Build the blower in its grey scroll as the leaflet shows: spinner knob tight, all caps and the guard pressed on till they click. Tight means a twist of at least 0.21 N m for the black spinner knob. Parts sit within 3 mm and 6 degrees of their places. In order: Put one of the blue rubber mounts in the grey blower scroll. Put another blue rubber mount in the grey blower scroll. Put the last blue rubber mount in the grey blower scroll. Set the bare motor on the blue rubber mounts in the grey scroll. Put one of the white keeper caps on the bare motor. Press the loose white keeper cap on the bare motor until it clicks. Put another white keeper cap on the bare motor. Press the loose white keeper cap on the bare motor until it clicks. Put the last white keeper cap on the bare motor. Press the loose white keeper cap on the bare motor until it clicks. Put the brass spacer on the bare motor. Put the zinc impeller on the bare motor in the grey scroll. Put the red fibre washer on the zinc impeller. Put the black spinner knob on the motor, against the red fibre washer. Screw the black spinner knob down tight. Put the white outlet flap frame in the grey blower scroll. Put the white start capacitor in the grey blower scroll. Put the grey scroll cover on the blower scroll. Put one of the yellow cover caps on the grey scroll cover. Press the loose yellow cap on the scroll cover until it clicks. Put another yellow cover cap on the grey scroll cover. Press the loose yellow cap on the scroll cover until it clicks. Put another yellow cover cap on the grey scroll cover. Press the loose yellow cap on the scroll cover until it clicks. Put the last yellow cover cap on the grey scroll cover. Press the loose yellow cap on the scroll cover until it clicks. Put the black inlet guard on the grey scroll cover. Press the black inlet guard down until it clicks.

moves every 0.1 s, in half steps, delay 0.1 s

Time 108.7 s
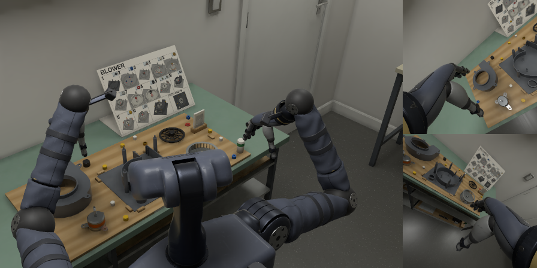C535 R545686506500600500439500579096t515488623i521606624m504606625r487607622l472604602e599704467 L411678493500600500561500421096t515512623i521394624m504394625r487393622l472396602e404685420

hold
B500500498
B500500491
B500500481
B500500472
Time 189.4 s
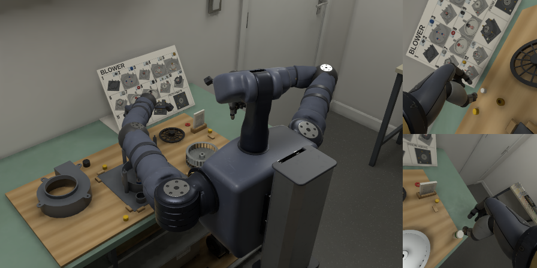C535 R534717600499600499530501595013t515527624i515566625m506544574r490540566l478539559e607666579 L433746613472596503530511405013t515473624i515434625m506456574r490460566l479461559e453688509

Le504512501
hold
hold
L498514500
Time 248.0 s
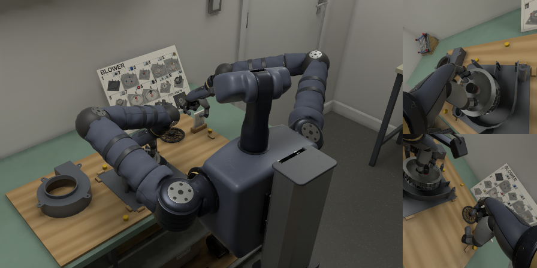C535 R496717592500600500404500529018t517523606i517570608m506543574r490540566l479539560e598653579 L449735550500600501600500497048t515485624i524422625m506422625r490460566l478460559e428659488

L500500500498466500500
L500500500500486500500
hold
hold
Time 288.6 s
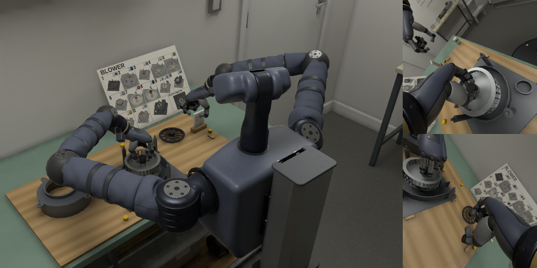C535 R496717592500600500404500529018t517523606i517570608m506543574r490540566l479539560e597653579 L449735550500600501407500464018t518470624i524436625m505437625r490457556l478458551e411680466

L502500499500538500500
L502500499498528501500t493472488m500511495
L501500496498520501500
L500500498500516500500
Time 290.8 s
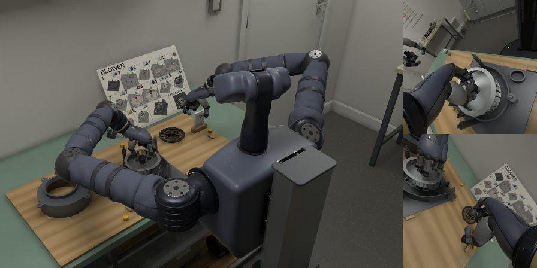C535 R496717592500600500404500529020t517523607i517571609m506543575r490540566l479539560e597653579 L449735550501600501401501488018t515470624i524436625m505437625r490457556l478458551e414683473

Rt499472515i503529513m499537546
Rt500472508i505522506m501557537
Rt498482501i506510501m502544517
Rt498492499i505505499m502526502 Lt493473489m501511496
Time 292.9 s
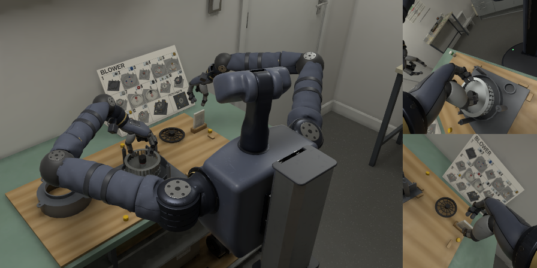C535 R498716622500600499422501562030t515524625i524569626m506569625r490540566l479539560e594656581 L450721538500600501404500473040t515481624i524426625m506425625r490458563l479461558e409676461

R505554561502524499500t501513497i499493498m500494498r500500498l500500498 L512460402498462500500l500500501e483476378
R502558540502514500500t500504499i500498499m500498499r501500500l500500499 L512468410498462500500r500501501
R500548518502506500500t501509498i500496499m500496499r500500498l500501498 L511478416498466500500
R501532504t500494501i501504501m501503501r500500501l500500501 L506498435498474500500r500501501
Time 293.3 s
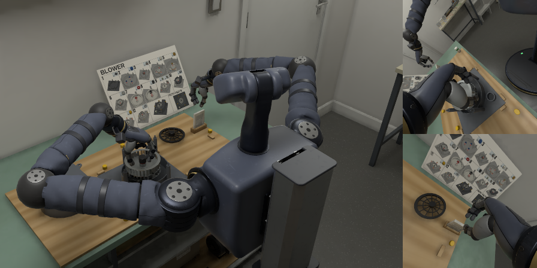C535 R499728634500600499432500573017t515532623i523564624m506565624r490540565l479539558e588662584 L453713515499600500417499445040t515481624i524426625m506425625r490459565l478461560e405670430

R500514500 L500522465
Rt499493502m500503501 L499530489
L500518500
hold
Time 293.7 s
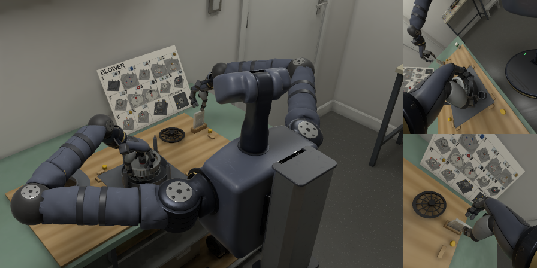C535 R499730634500600500432500573026t515527624i524567625m506567625r490540566l478539559e588663584 L453717511499600500420499440040t515481624i524426625m506425625r490459566l478461560e405672425

hold
hold
hold
R500516500
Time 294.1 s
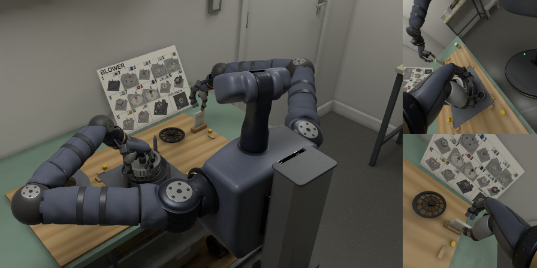C535 R499730634500600500432500573026t515526625i524567625m506567625r490540566l478539559e588663584 L453717511499600500420499441040t515481624i524426625m506425625r490459566l478461560e405673425

R502532499
R502536499
R500530498
R500518498
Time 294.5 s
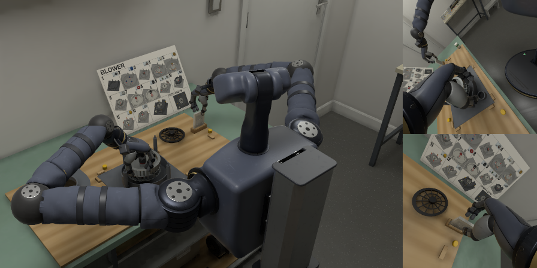C535 R499737634500600500432500573026t515526625i524567625m506567625r490540566l478539559e587665585 L453717511499600500420499441040t515481624i524426625m506425625r490459566l478461560e405672425

hold
hold
R500498500
Rt500506500i500497500m500497500
Ri500496500m500496500
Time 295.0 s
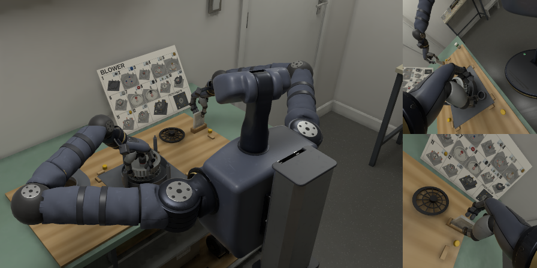C535 R499737633500600500432500573026t515526625i524567625m506567625r490540566l478539559e587666585 L453717511499600500420499441040t515481624i524426625m506425625r490459566l478461560e405672425

Rt500506500i500496500m500496500
Rt500505500i500496500m500496500
Rt500505500i500496500m500496500
Rt500505500i500496500m500496500
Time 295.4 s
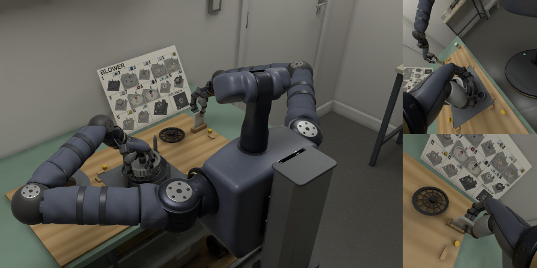C535 R499737633500600500432500573014t515534625i524562625m506562625r490540566l478539559e587666585 L453717511499600500420499441040t515481624i524426625m506425625r490459566l478461560e405672425

Rt500505500i500496500m500496500
Rt500505500i500496500m500496500
Ri500495500m500495500
Rt500503499i499499500m500499500
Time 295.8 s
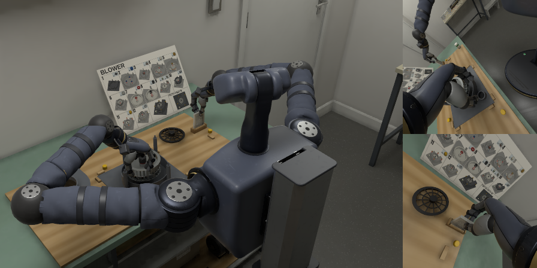C535 R499737633500600500432500573005t515538625i524558626m506558626r490540566l478539559e587666585 L453717511499600500420499441040t515481624i524426625m506425625r490459566l478461560e405672425

Rt501507497i499498499m500498498r500500499l501500499
Rt501511496i499497499m500497498r500500497l501500497
Ri499496498
Rm500496498r500500497l501500497
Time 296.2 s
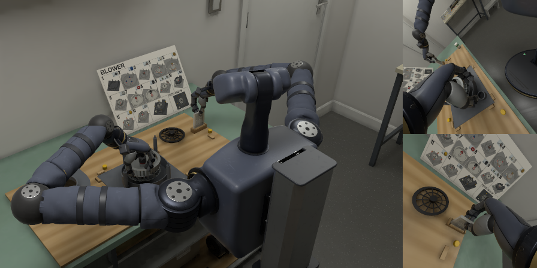C535 R499737633500600500432500573004t515539624i524558626m506558625r490540564l479539558e587666585 L453717511499600500420499441040t515481624i524426625m506425625r490459566l478461560e405672425

Rr500500497l501501497
hold
Rr500500497l500500498
Rr500500497l500500498
hold
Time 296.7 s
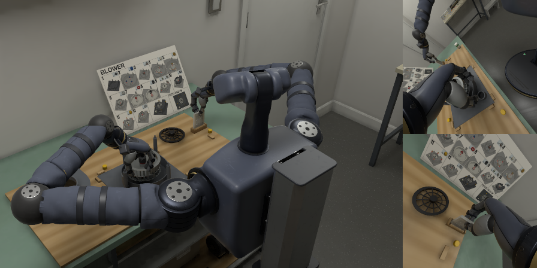C535 R499737633500600500432500573004t515539624i523558625m506558625r490540560l479540554e587666585 L453717511499600500420499441040t515481624i524426625m506425625r490459566l478461560e405672425

R500496500
R500476500r500501498l500501499
R497452495
R481440479e495470495
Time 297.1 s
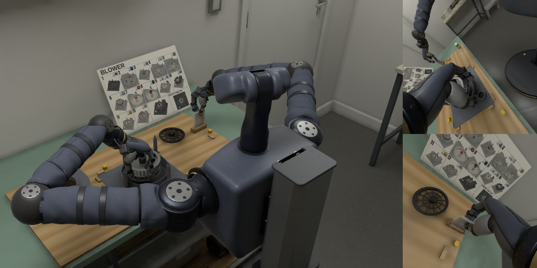C535 R499735634500600500432500573004t515539624i523558625m506558625r490540558l479540552e587665585 L453717511499600500420499441040t515481624i524426625m506425625r490459566l478461560e405672425

R460440461498500501500r499501499l500501499e483464494
R440456444e468470496
R429474431498500501500e455476497
R424482425497500503500r500502499e447478497
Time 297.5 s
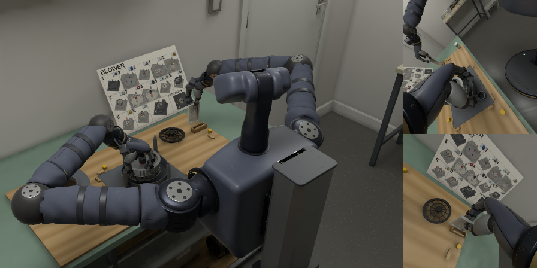C535 R490723624499600499432500573004t515539624i523558625m506558625r490542556l478541551e581657584 L453717511499600500420499441040t515481624i524426625m506425625r490459566l478461560e405673425

R424482425e443480496
R423482427497500503500e438478493
R423486427
R421488427497500503500
